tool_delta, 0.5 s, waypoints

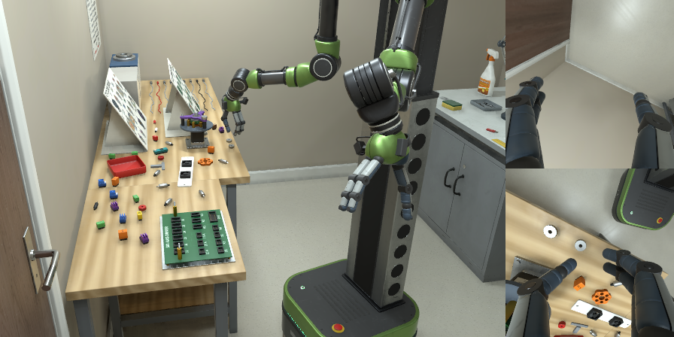R -79 766 1963, 4 100 -5, 69 -7 -72, 38, tips 0 -28 145, 12 27 146, -12 27 146. L 242 471 809, -15 88 -45, 87 33 35, 126, tips 0 75 145, 12 -74 147, -12 -74 147. Base. Camera 1654, 0 43 90, 100 -1 0

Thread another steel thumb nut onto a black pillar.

R500501500500500500501t500500500i500500500m500500500 L499501501500500500500 B500481499
